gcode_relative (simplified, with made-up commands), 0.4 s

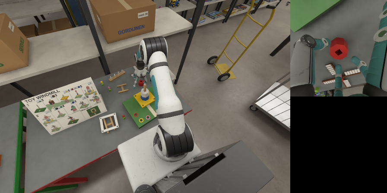R 667 -149 60, 0 0 -100, 97 25 0, 68, tips 0 -42 147, 113 -36 129, 25 34 147, -25 34 147, -113 -37 129. Base. Camera 6 153 888, 49 -25 -83, -46 -89 0

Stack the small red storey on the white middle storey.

G91 G1 X-0.7 Y-0.1 Z-21.1 A0.1 B0.1 C-0.1 S68.4
